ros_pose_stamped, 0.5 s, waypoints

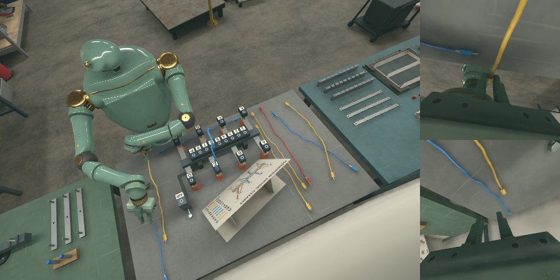R 687 -170 139, 50 -26 -82, 46 89 -1, 30. L 271 -84 61, -33 4 -94, -11 -99 0, 15. Base. Camera 977 156 1087, -49 10 -87, 42 90 -13
right_pose: {position: {x: 0.6872, y: -0.1701, z: 0.1394}, orientation: {x: 0.223, y: 0.928, z: -0.073, w: 0.288}}
right_gripper: {position: 0.0296}
left_pose: {position: {x: 0.2705, y: -0.0845, z: 0.0610}, orientation: {x: -0.984, y: 0.057, z: 0.170, w: 0.010}}
left_gripper: {position: 0.0147}
base: {forward: 0.0000, left: 0.0000, turn_left: 0.000}

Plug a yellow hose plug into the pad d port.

right_pose: {position: {x: 0.6871, y: -0.1691, z: 0.1395}, orientation: {x: 0.223, y: 0.928, z: -0.073, w: 0.289}}
left_pose: {position: {x: 0.2635, y: -0.1033, z: 0.0615}, orientation: {x: -0.981, y: 0.092, z: 0.169, w: 0.015}}
left_gripper: {position: 0.0000}
base: {forward: 0.0000, left: -0.0011, turn_left: 0.074}
